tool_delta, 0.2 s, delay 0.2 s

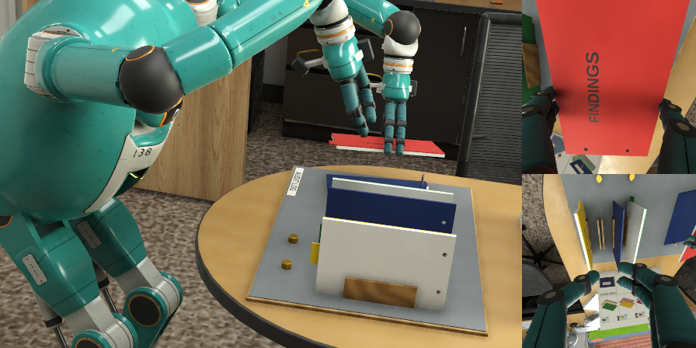R 196 481 1320, 38 92 4, 15 -11 98, 26, tips 0 -22 145, 12 21 147, -12 20 146. L 308 653 1670, -2 98 -21, 4 21 98, 126, tips 0 76 145, 12 -76 145, -12 -76 145. Base. Camera 1521, 3 40 91, 100 -6 0

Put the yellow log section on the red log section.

R514442543513500499499t500500500i500500500m500500500 L500528543476499500494t500461507i500531508m500531507 B500500500
